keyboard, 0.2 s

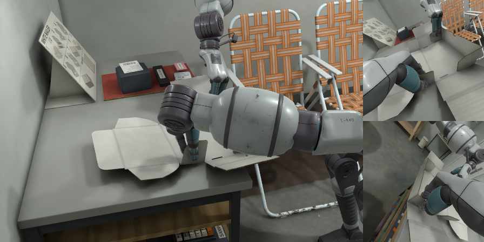R 73 611 1174, -17 98 -2, 18 1 -98, 0, tips 22 47 152, 31 64 154, 6 64 154. L -7 625 892, 17 98 5, 29 0 -96, 0, tips 22 -49 153, 30 -66 154, 6 -66 155. Base. Camera 1470, -3 50 86, 100 6 0

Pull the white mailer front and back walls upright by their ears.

-
